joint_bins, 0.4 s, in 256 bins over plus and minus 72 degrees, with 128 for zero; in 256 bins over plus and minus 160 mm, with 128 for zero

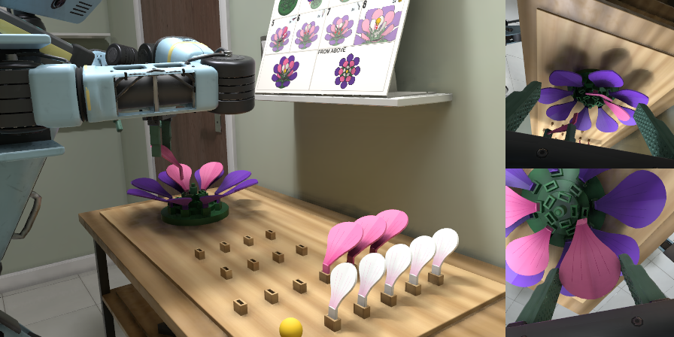R joints 119 15 -79 112 96 -99 -43, 380 -3 185, -3 2 -100, -63 -78 1, 68. L joints 106 64 -58 127 108 -85 -21, 401 204 225, 2 -44 -90, 100 8 -2, 110. Torso joints 380. Base. Camera 4 -1014 351, 52 83 -21, 84 -53 -4

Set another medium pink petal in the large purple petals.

123 120 123 123 121 131 117 135 128 128 128 128 128 128 128 255 128 128 128 128
